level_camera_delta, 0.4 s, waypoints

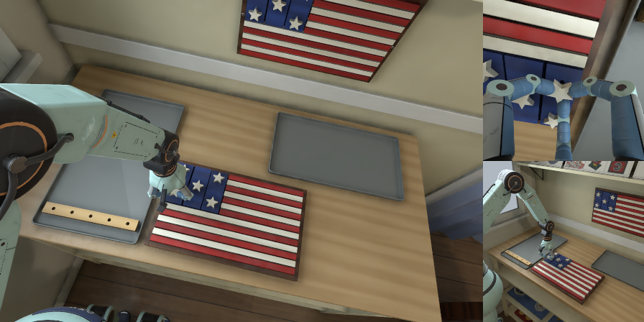R -116 765 292, 4 100 -3, -86 5 51, 19, tips 0 -21 133, 14 8 132, -14 8 132. Base. Camera 1647, 9 88 46, 99 -10 0

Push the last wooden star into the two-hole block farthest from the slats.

R499503498499499502485t500505498i500496499m501498499 B500500500
